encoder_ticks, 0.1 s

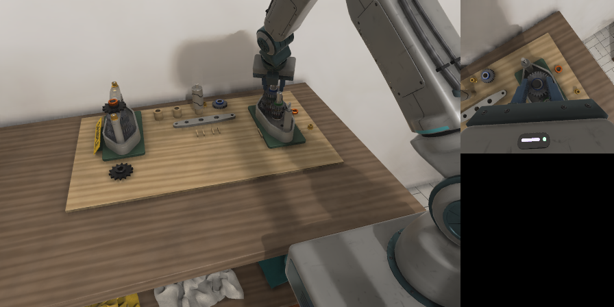R joints -25 43 -21 96 -12 19 -130, 696 42 124, 45 -23 -86, -45 -89 0, 37. Torso joints 555. Base. Camera -132 403 613, 74 -20 -64, -27 -96 -1
1763,2536,1803,3141,1910,2268,564,37,555,0,0,2048

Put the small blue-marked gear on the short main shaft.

1765,2508,1806,3137,1909,2298,554,37,555,0,0,2048
